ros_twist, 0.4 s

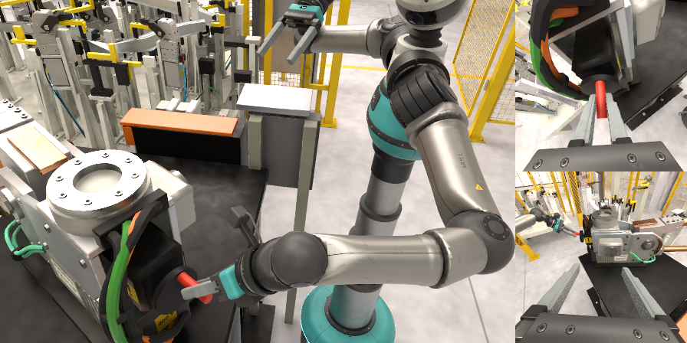R 320 31 476, 42 76 -50, 83 -54 -12, 80. L 380 524 272, 70 -16 -69, -49 -81 -31, 18. Camera 220 882 828, 13 -77 -63, -99 -17 1

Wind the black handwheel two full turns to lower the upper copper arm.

right_twist: {linear: {x: 0.000, y: 0.000, z: 0.000}, angular: {x: 0.00, y: 0.00, z: 0.00}}
right_gripper: {position: 0.080}
left_twist: {linear: {x: 0.033, y: 0.056, z: -0.021}, angular: {x: 0.00, y: 0.00, z: 0.00}}
left_gripper: {position: 0.014}
